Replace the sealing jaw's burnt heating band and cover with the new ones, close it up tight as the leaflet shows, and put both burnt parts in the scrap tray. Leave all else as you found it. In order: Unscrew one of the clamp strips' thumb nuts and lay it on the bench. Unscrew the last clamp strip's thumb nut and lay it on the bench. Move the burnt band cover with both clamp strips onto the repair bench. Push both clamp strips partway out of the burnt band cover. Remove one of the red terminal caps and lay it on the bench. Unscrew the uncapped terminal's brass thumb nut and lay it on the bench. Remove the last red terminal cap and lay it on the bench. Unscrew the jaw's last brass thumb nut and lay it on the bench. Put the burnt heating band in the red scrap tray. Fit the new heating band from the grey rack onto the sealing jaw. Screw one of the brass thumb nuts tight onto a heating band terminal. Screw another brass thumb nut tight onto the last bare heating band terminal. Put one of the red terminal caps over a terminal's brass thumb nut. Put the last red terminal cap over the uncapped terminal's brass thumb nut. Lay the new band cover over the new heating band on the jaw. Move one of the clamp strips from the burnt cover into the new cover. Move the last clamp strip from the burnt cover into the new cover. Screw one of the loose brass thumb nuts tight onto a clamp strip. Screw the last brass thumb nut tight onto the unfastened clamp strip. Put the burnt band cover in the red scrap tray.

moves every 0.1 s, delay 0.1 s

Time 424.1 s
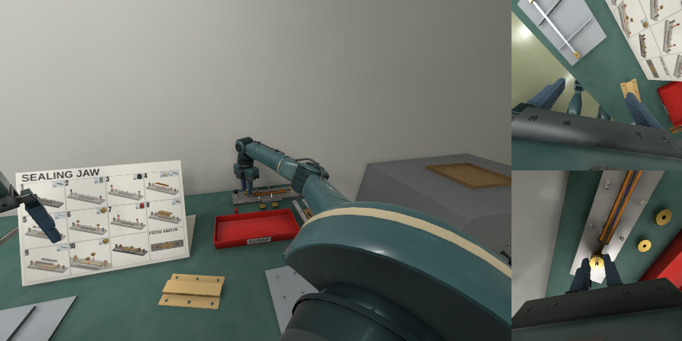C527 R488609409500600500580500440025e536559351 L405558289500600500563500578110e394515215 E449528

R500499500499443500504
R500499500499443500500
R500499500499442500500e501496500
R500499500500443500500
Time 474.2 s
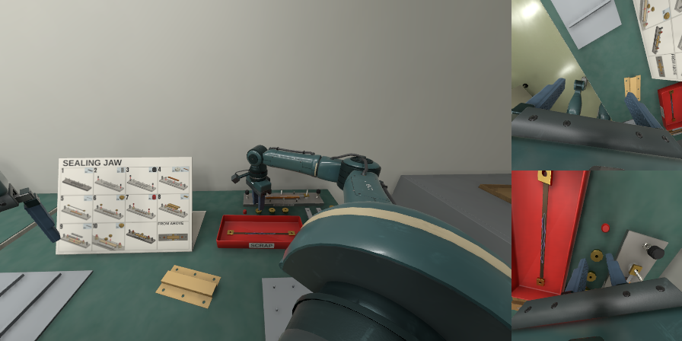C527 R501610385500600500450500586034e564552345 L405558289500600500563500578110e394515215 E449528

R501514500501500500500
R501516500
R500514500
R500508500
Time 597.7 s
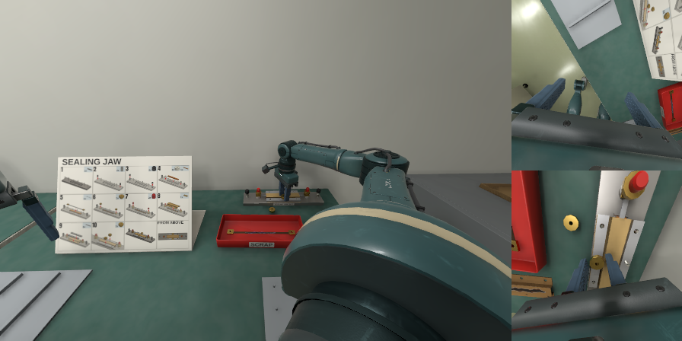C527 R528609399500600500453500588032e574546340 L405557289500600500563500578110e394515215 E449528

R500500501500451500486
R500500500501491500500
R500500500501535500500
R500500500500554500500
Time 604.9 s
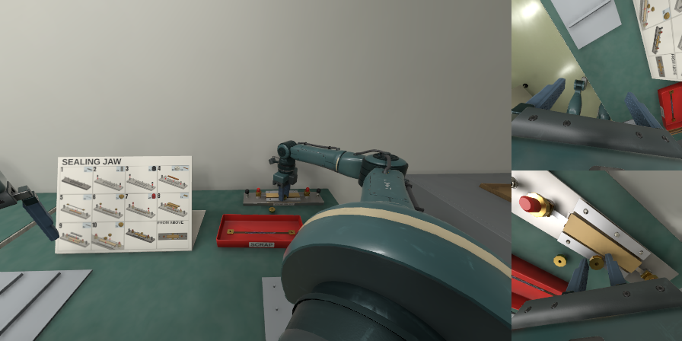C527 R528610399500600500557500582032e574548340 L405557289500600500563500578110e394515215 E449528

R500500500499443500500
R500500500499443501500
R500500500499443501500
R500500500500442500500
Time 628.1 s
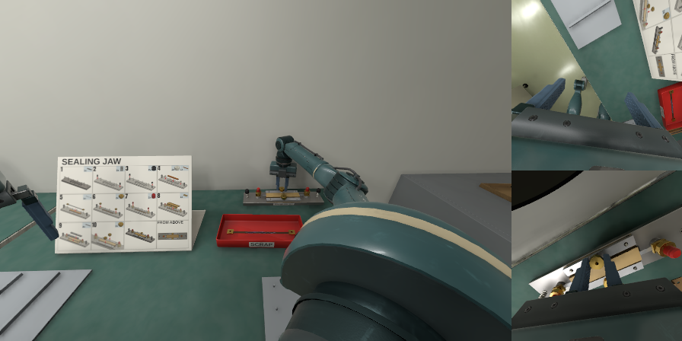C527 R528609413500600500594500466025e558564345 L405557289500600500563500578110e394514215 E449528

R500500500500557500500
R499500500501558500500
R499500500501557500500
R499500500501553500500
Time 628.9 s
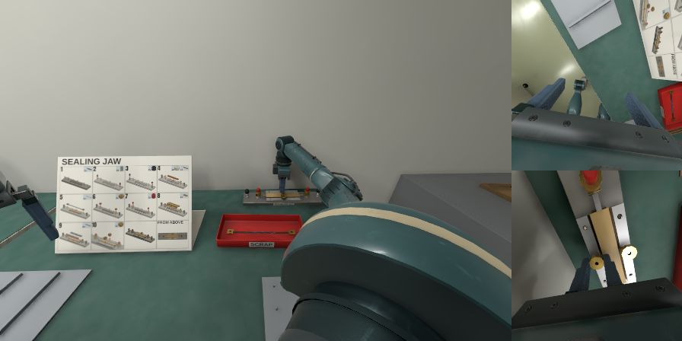C527 R528609413500600500494500400025e556567345 L405557289500600500563500578110e394514215 E449528

R499500500500475500510
R500500500500451500507e505492501
R500500500499443500500
R500500500499442501500
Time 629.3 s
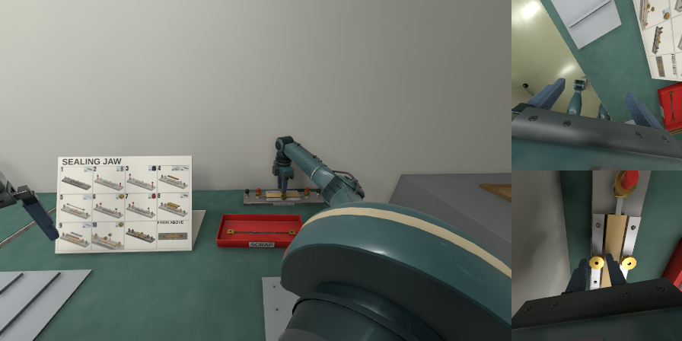C527 R528609413500600500540500408032e557566345 L405557289500600500563500578110e394515215 E449528

R500500500499443501500
R501500500500443500500
R500500500500443500500
R500500500499443500500
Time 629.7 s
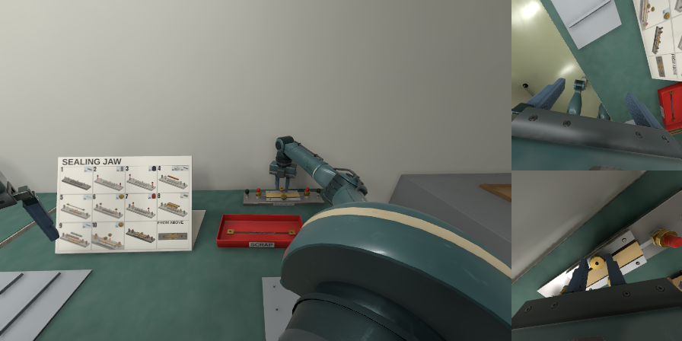C527 R528609413500600500596500473032e558564345 L405557289500600500563500578110e394515215 E449528

R500500501499443500500
R500500500499443501500
R500500500499443501500
R501500500500443500500
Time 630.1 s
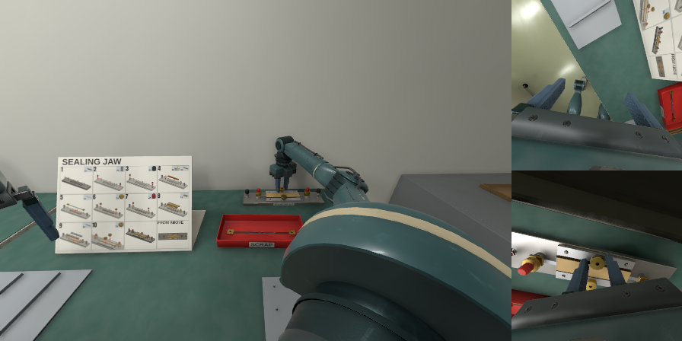C527 R528609413500600500582500557032e559563345 L405557289500600500563500578110e394515215 E449528

R500500500500443500500
R500500500499443500500
R500500500499443500500
R500500500500443501500
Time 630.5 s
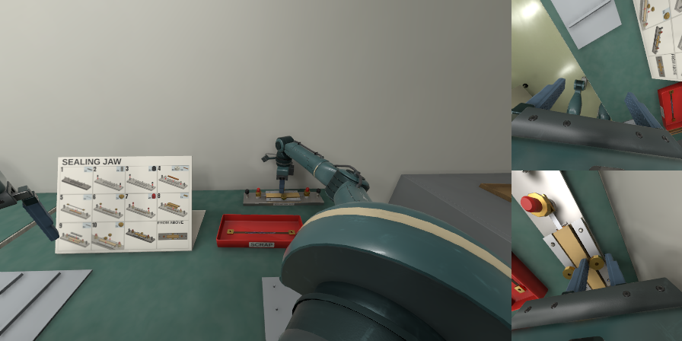C527 R528609413500600500509500600032e559562345 L405557289500600500563500578110e394515215 E449528

R500500500500443501500
R500500500500451500487
R500500500500492500500
R500500500500535500500
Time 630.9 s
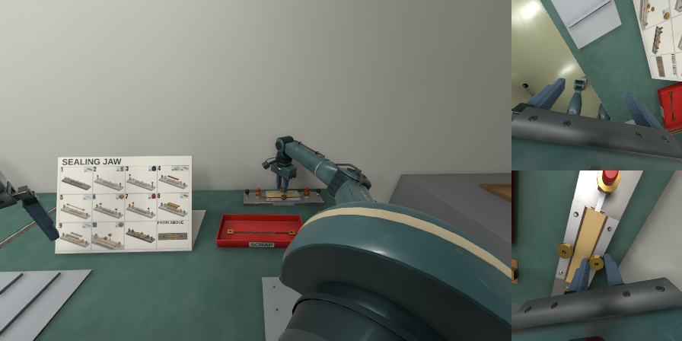C527 R528609413500600500441500581026e560561345 L405557289500600500563500578110e394515215 E449528

R500500500500554499500e499499500
R500500500501557499500
R500500500501557500493
R500500500501557500504
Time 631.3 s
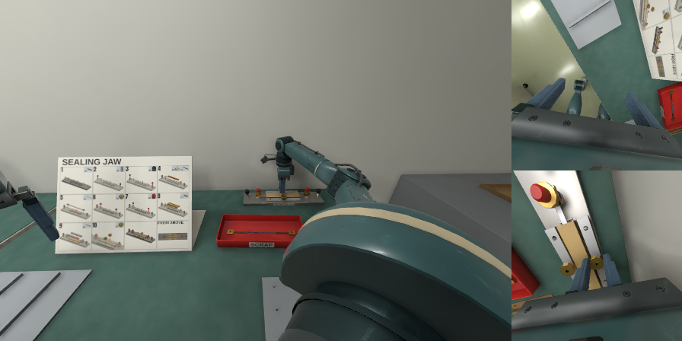C527 R528609413500600500516500599025e560561345 L405557289500600500563500578110e394515215 E449528

R500500500500557500500
R500500500500557500500
R500500500501557500500
R500500500501557500500
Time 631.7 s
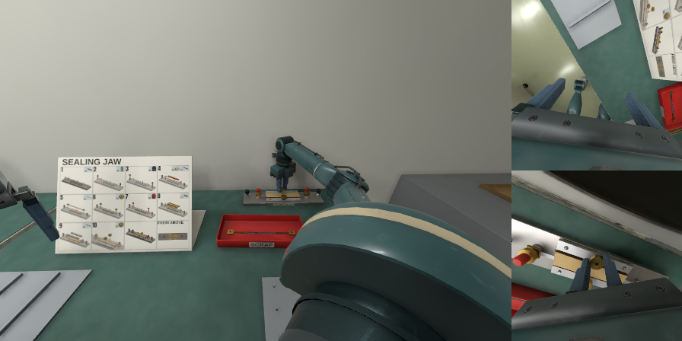C527 R528609413500600500586500550025e559562345 L405557289500600500563500578110e394515215 E449528

R500500500501557499500
R500500500500557499500
R499500500500557500500
R499500500501557500500e499502501
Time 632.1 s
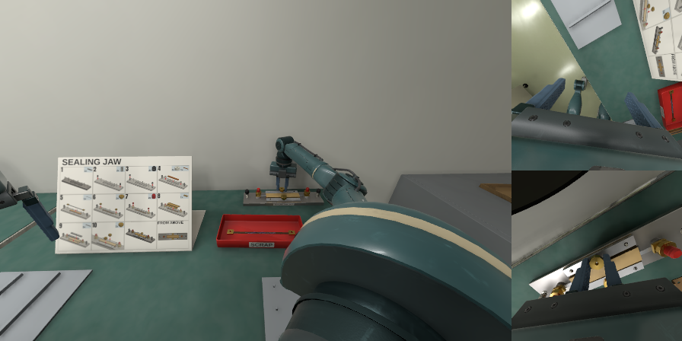C527 R528609413500600500594500466025e558564345 L405557289500600500563500578110e394515215 E449528

R499500500501557499500
R499500500501557499500
R499500500501557500500
R499500500500549500510
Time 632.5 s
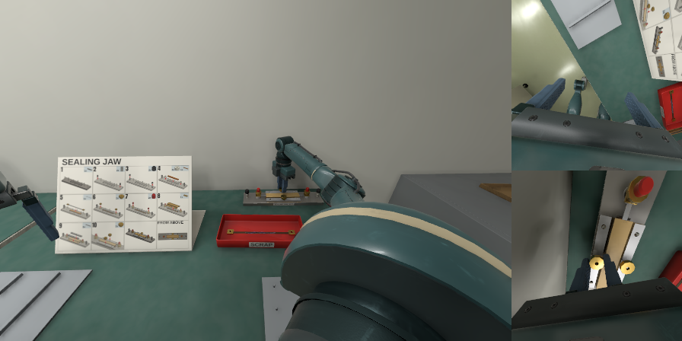C527 R528609413501600500534500406025e557566345 L405557289500600500563500578110e394515215 E449528

R499500500500508500508
R500500500500465501500
R501500500500447501500
R501500500500443500500
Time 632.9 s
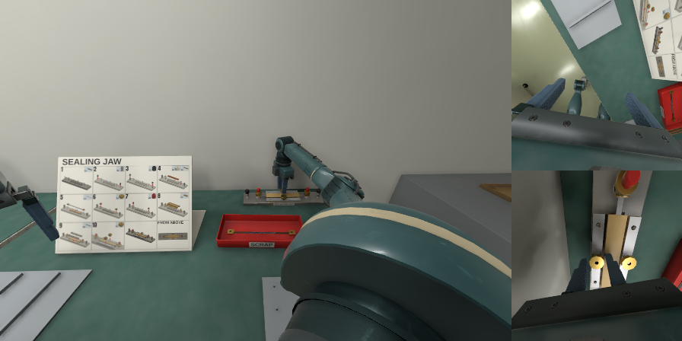C527 R528609413500600500540500409033e557566345 L405557289500600500563500578110e394515215 E449528

R500500500499443500500
R500500500499443500500
R500500500500443500500
R500500500499443500500
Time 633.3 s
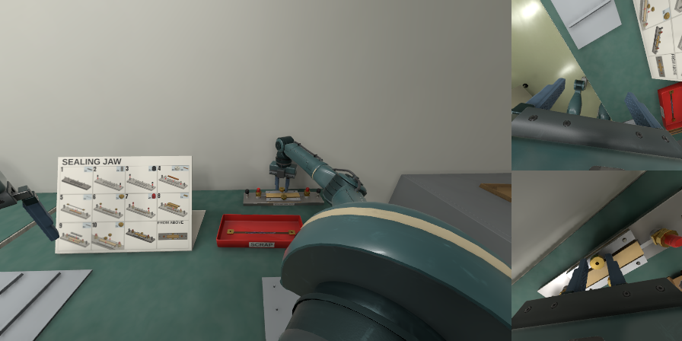C527 R528609413500600500596500473033e558565345 L405557289500600500563500578110e394515215 E449528

R500500500499443500500
R500500500499443501500
R500500500499443501500e503493500
R500500500500443500500
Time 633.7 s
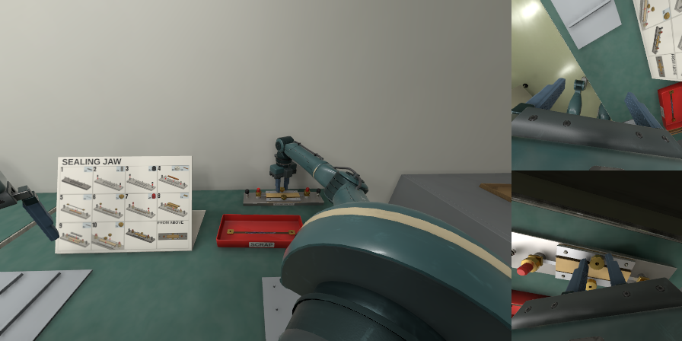C527 R528609413500600500583501557033e559563345 L405557289500600500563500578110e394515215 E449528

R500500500500443500500
R500500500499443500500
R500500500499443500500
R500500500500443501500
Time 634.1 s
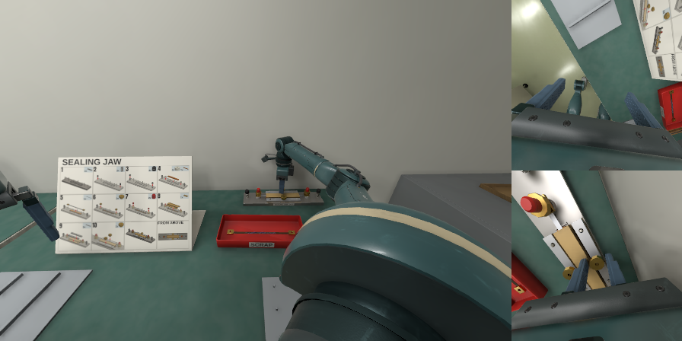C527 R528610413500600500509500600033e559561345 L405557289500600500563500578110e394515215 E449528

R501500500500443501500
R501500500499451500486
R499500500500491500500
R499500500501535500500
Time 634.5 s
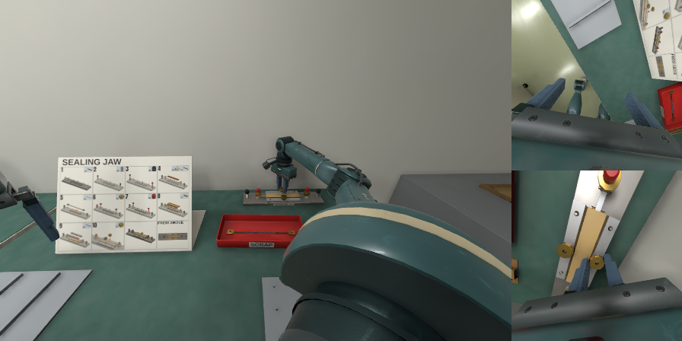C527 R528609413500600500441500581025e560560345 L405557289500600500563500578110e394515215 E449528

R500500500501554500500
R500500500500557500500
R500500500500557500500
R500500500501557499500
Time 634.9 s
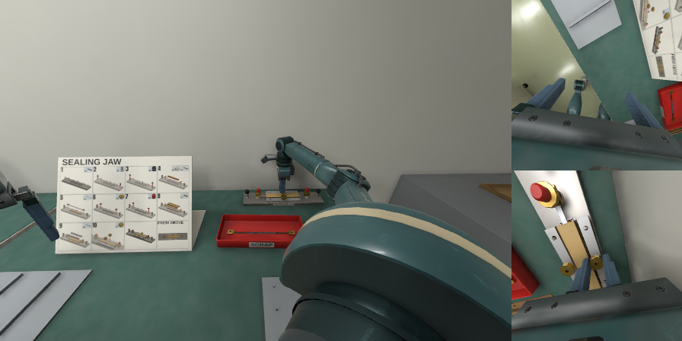C527 R528610413500600500516500599023e559561345 L405557289500600500563500578110e394515215 E449528

R500500500501557499500e500501500
R500500500501557500500
R500500500501557500500
R499500500501557499500
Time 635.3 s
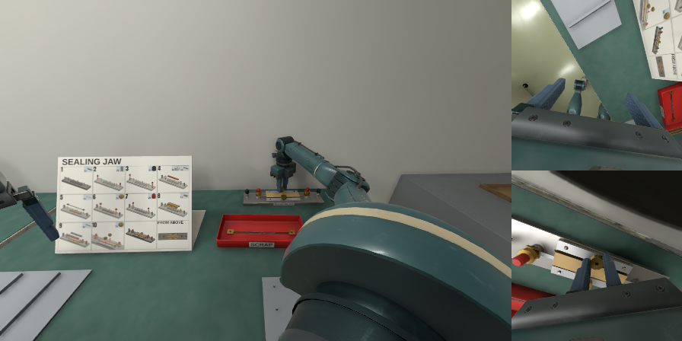C527 R528609413500600500586500551023e559562345 L405557289500600500563500578110e394515215 E449528

R499500500500557499500
R500500500501557500500
R500500500501557500500
R500500500501557500500e499502501
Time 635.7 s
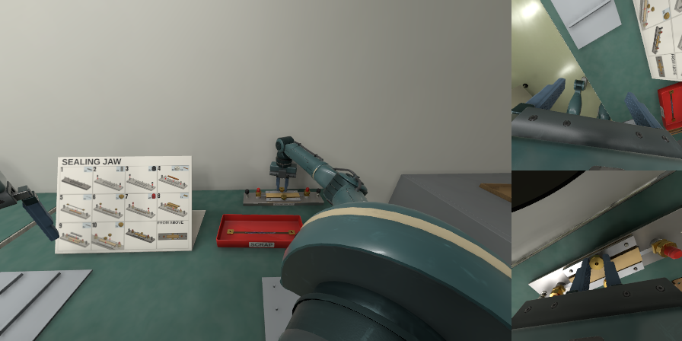C527 R528609413500600500594500466024e558564345 L405557289500600500563500578110e394515215 E449528

R499500500500557499500
R499500500500557499500
R499500500501558500500
R499500500501553500500
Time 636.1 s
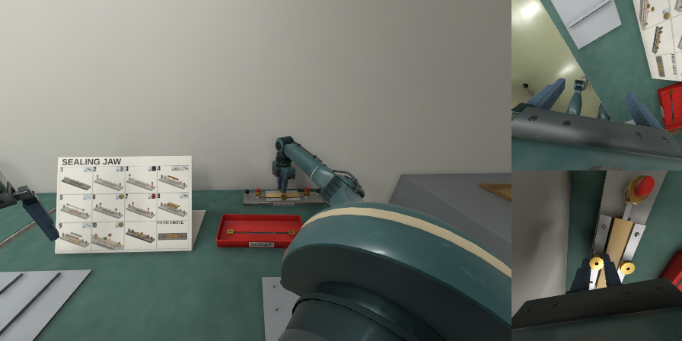C527 R528609413500600500534500406024e557566345 L405557289500600500563500578110e394515215 E449528

R499500500501532500500
R499500500501511500500
hold
hold
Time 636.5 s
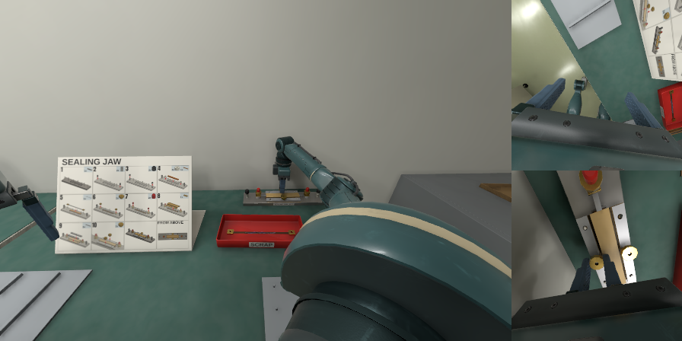C527 R528610413500600500494500400023e556567344 L405557289500600500563500578110e394515215 E449528

R499500500500475500510
R499500500500451500509
R500500500500443500500
R501500500499442500500e504492501
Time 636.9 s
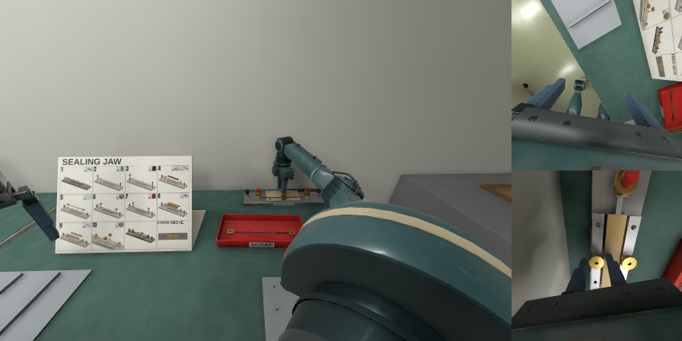C527 R528610413500600500540500408032e557567345 L405557289500600500563500578110e394515215 E449528

R500500500499442500500
R500500501499443501500
R500500500499443501500
R500500500500443500500
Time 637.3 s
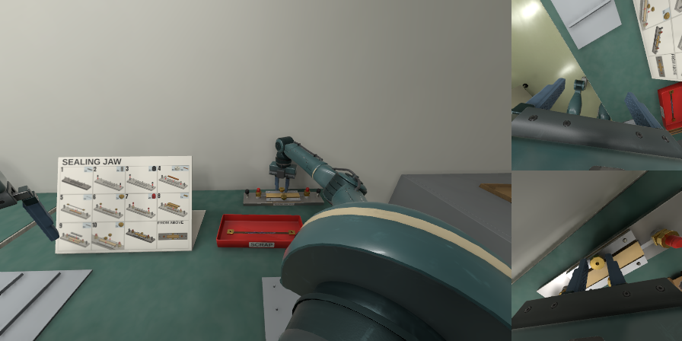C527 R528610413500600500596500473032e558564345 L405557289500600500563500578110e394515215 E449528

R500500500500444500500
R500500500499444500500
R501499500499443500500
R500500500499443501500
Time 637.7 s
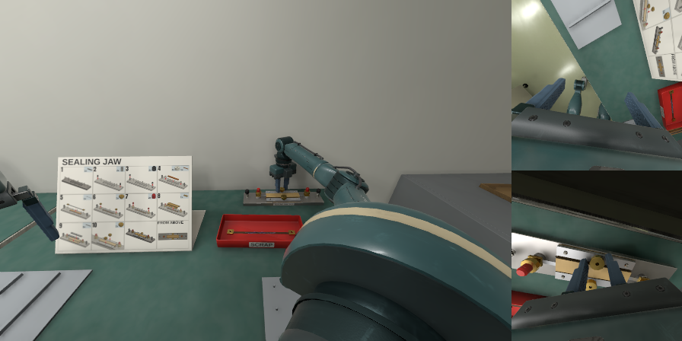C527 R528610413500600500583500556032e559563345 L405557289500600500563500578110e394515215 E449528

R500500500499443501500
R500500500500443500500
R500500500500443500500
R500500500499443500500
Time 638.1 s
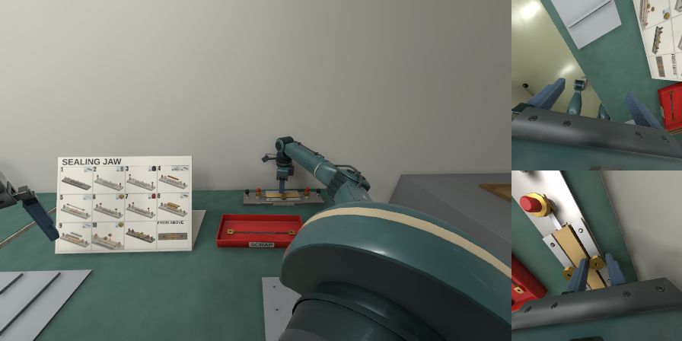C527 R528610413500600500509500600032e559562345 L405557289500600500563500578110e394515215 E449528

R500500500499443500500
R500500500500451501486
R501500500500491500500
R500500500500535500500
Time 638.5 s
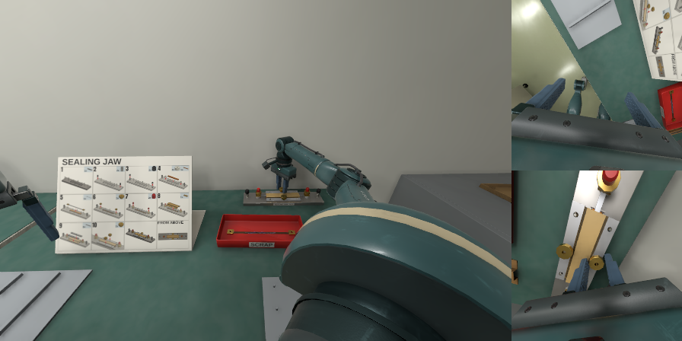C527 R528609413500600500441500581026e560561345 L405557289500600500563500578110e394515215 E449528

R499501500501554500500e500500501
R500501500501557499500
R500501500500557500500
R499501500500557500500
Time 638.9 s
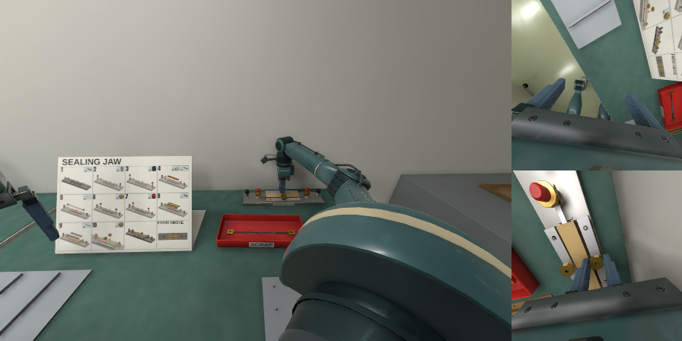C527 R528610413500600500516500599025e560561345 L405557289500600500563500578110e394515215 E449528

R499501500501557500500
R499501500501557500500
R499501500501557500500
R499501500500557499500
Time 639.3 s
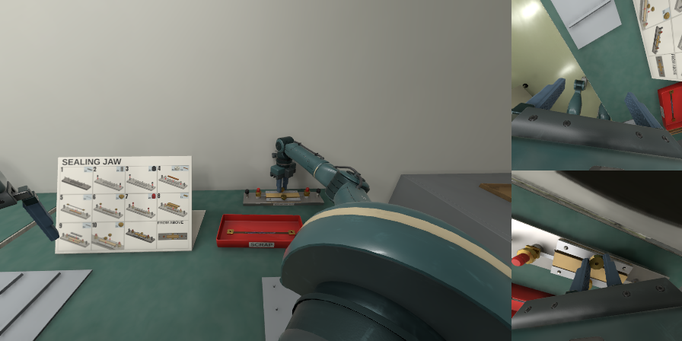C527 R528610413500600500586500550025e559563345 L405557289500600500563500578110e394515215 E449528

R499501500500557499500
R500501500501557500500e500501501
R500501500501557500500
R500501500501557500500
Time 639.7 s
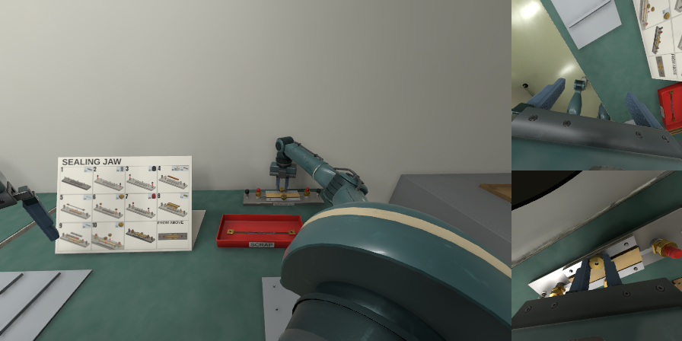C527 R528610413500600500594500466025e558564345 L405557289500600500563500578110e394515215 E449528

R499501500500557500500
R499501500500557500500
R499501500501557500500
R500501500501549500510
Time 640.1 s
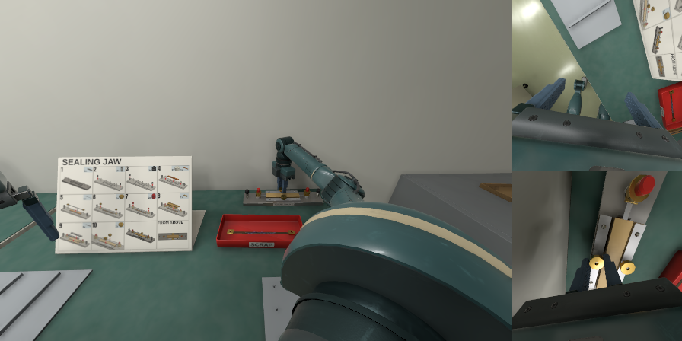C527 R528610413500600500534500406025e557566345 L405557289500600500563500578110e394515215 E449528

R500501500500509500508
R500500500500466500500
R500499501500446500500
R500500500499443500500e504491501
